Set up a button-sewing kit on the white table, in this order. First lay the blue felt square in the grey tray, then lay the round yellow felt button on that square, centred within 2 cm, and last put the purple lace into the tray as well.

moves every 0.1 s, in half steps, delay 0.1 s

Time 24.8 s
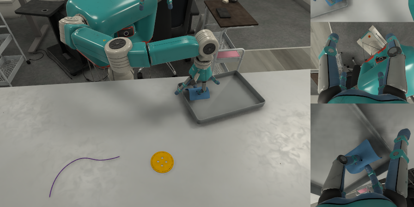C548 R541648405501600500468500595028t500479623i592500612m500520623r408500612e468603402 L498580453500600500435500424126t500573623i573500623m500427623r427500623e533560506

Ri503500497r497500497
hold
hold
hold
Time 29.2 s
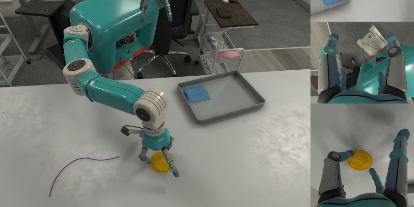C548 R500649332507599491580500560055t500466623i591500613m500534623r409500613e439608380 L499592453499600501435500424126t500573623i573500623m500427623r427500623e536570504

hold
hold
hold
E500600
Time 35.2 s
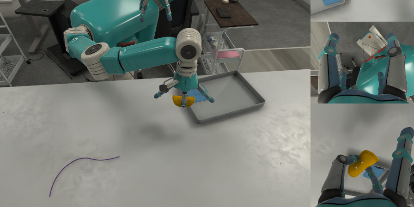C548 R524630375502600498509502600023t500482623i595500610m500518623r407500611e454600389 L498591453499600500435500424126t500573623i573500623m500427623r427500623e536571504

R545498572502464501500i501500499
R546502577502464501500
R546502577502466501500
R541504571502470501500
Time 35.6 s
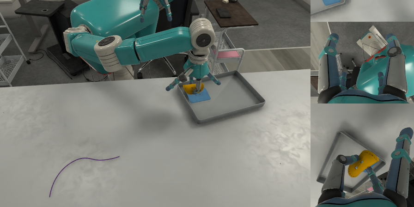C548 R536631393501600500479500598023t500482623i594500611m500518623r407500611e465598399 L498591453499600500435500424126t500573623i573500623m500427623r427500623e536571505

R534508562502478501500
R524508548500488500500
R516504535
R508500520
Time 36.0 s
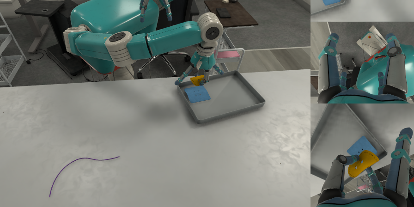C548 R541633404500600500468500595023t500482623i594500611m500518623r407500611e470598403 L498591453499600500435500424126t500573623i573500623m500427623r427500623e536571505

hold
hold
R498498499
hold
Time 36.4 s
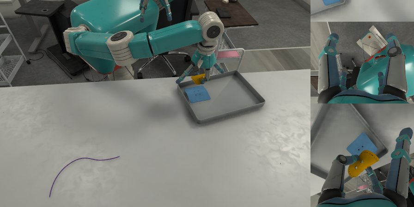C548 R542633405500600500468500595023t500482623i594500611m500518623r407500611e471599405 L498591453499600500435500424126t500573623i573500623m500427623r427500623e536571505

hold
R497518501
R497540501
R498550499
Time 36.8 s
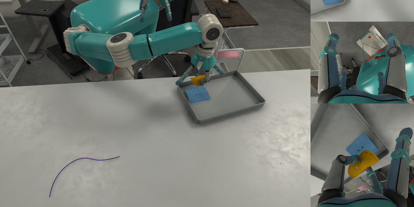C548 R542638405500600500468500595023t500482623i594500611m500518623r407500611e470601403 L498591453499600500435500424126t500573623i573500623m500427623r427500623e536571505

R497548501
R497540503
R497528501i502500498m500500501r498500498
R500512500t500497500m500504500r497500497
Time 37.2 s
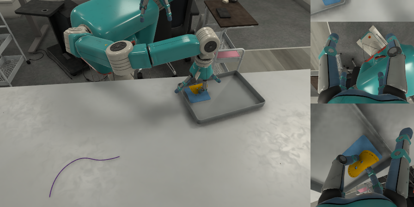C548 R541647405500600500468500595023t500482623i594500611m500518623r407500611e469606400 L498591453499600500435500424126t500573623i573500623m500427623r427500623e536571505

Rt500489500i503500497m500511500
R499496502t500485500m500514500r498500498
Rt500487500m500513500
Ri502500498
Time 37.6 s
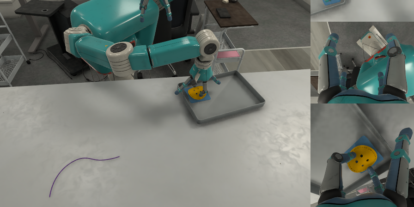C548 R542647405500600500468500595050t500468623i594500611m500531623r407500612e469606400 L498591453499600500435500424126t500573623i573500623m500427623r427500623e536571505

Rt500498500m500504500r498500498
Rm500501500
Ri502500498r498500498
Rr498500498
Rr498500498
Ri502500498
